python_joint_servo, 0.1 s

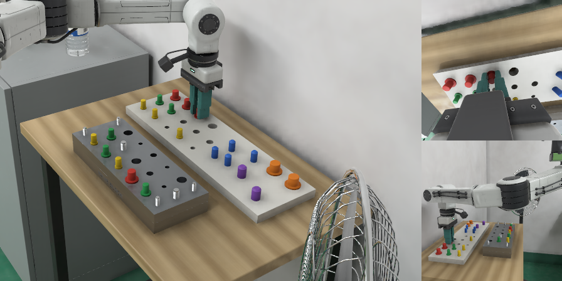R joints -52 79 89 72 -79 -88 -19, 882 131 836, 0 0 -100, 0 -100 0, 17. Torso joints 354. Base. Camera 120 -882 1560, 52 66 -54, 80 -59 5
arm.servo_j([-0.916, 1.371, 1.549, 1.250, -1.376, -1.528, -0.335])
arm.gripper.move(0.017)
torso.move(0.354)
base.move(0.000, 0.000, 0.000)

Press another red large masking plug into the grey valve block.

arm.servo_j([-0.916, 1.371, 1.549, 1.250, -1.377, -1.529, -0.335])
arm.gripper.move(0.000)
